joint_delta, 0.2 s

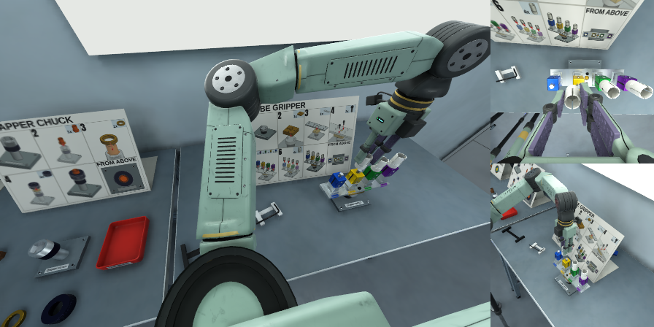R joints 5 115 76 96 63 100 -108, 472 -408 222, 0 0 -100, 2 -100 0, 25. Torso joints 614. Base. Head -12 48. Camera 233 -17 542, 65 -14 -74, -21 -98 0

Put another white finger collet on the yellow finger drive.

R520497514485511491501475 B500500500 E500500
